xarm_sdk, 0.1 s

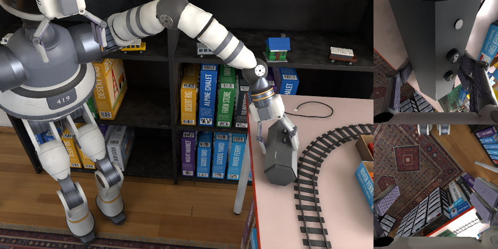R 281 15 349, 0 0 -100, 0 100 0, 120. L 627 416 57, 58 -1 -82, 71 50 50, 76. Camera 930 -184 675, -58 48 -66, 63 77 0
right.set_servo_cartesian([281.2, 15.4, 349.1, -180.0, 0.0, -179.9])
right.set_gripper_position(850)
left.set_servo_cartesian([627.5, 415.8, 57.0, 148.6, 17.0, 114.7])
left.set_gripper_position(538)

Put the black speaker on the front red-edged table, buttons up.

right.set_servo_cartesian([280.7, 15.1, 349.2, -180.0, 0.0, -179.9])
left.set_servo_cartesian([627.5, 415.8, 55.0, 148.4, 17.0, 114.7])
left.set_gripper_position(468)
